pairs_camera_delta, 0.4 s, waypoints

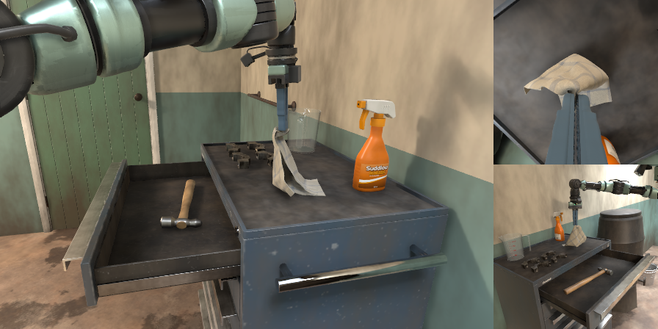R 86 -95 751, 6 94 34, 40 -33 86, 2. Camera 405, 2 -95 -30

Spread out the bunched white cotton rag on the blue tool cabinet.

position x=-48 y=+18 z=+48 rotation rx=+4.0 ry=+3.6 rz=+3.4 grip=-2
